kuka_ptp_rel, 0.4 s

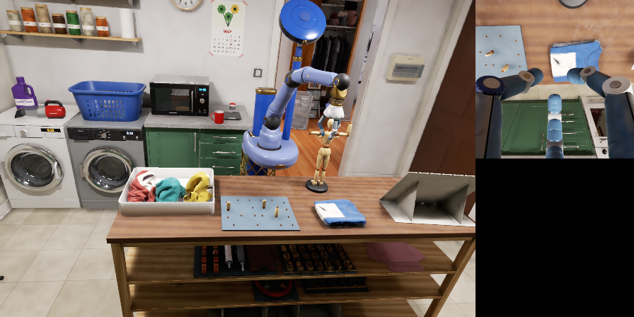R joints -13 23 8 65 -4 93 -34, 520 148 386, -1 -2 -100, 58 81 -2, 33, tips 0 -24 146, 21 13 146, -21 12 146. Torso joints 593. Base. Camera 1718 -512 860, -88 17 -44, 15 99 7

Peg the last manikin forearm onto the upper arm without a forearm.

PTP_REL {A1 7.66, A2 3.66, A3 -1.18, A4 3.22, A5 0.14, A6 -7.54, A7 -12.52}
GRIP(32.8)
